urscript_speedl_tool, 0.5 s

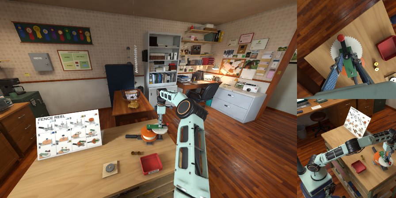R 99 524 698, 0 100 0, -1 0 -100, 26. Camera 682, 0 39 92, 100 0 0

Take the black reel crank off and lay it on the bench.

speedl(in_tool([0.001, 0.000, -0.051, 0.00, 0.00, 0.00]), a=5)
rq_move(230)
